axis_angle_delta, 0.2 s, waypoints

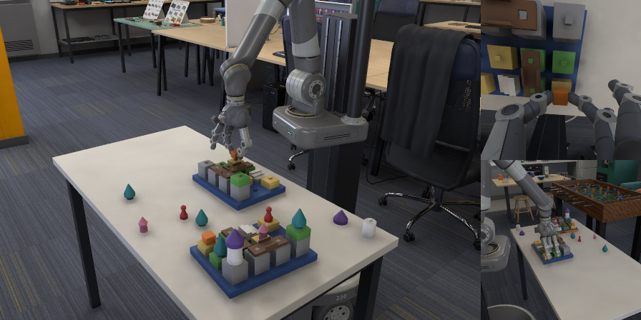R 380 97 84, 0 0 -100, 32 -95 0, 23, tips 0 -25 176, 30 95 176, 0 21 178, -30 97 176. Base. Camera 854 1399 684, -32 -85 -42, -94 35 0

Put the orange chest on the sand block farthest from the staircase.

position: 0.1 0.0 -0.2; rotation: -0.63 -0.18 -0.76 0.7; gripper: 0.9; thumb: 0.0 1.1 -0.3; index: 0.0 0.0 0.0; middle: 0.0 -1.7 -0.6; ring: 0.0 0.0 0.0
base: 0.0 0.0 0.0
